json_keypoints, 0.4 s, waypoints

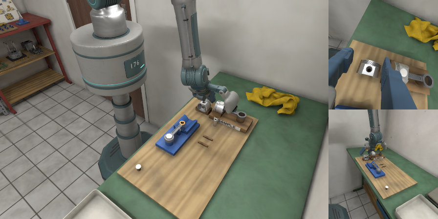R 542 50 86, 8 61 -79, 100 -6 5, 68. Camera 802 -681 675, -44 62 -65, 83 55 -4
{"arm": {"points": [532.7, -23.4, 180.1, 498.3, 52.4, 83.1, 586.1, 47.3, 87.9]}}

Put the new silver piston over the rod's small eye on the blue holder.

{"arm": {"points": [531.9, -24.1, 148.6, 500.7, 52.4, 52.6, 581.5, 47.7, 56.8]}}
